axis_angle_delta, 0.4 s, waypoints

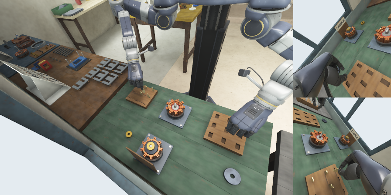R 418 -202 920, 8 6 -99, 79 60 11, 0, tips 15 41 124, 16 54 126, 6 45 64, -10 41 57, -21 41 52. L 462 253 932, 0 0 -100, -91 42 0, 5, tips 15 -33 124, 16 -61 125, 7 -44 74, -10 -40 66, -22 -39 60. Base. Camera 780 165 1441, -46 -45 -77, -53 83 -17

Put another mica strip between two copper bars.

right position: 1.9 10.1 0.5; rotation: 0.01 0.00 1.00 27.5; thumb: 0.1 0.6 -0.2; index: 0.2 -0.6 -0.2; middle: 0.0 0.0 0.0; ring: 0.0 0.0 0.0; little: 0.0 0.0 0.0
left position: 0.0 0.0 0.0; gripper: 0.5; thumb: 0.0 0.0 0.0; index: 0.0 0.1 0.0; middle: 0.0 0.0 0.0; ring: 0.0 0.0 0.0; little: 0.0 0.0 0.0
base: 0.0 0.0 0.0
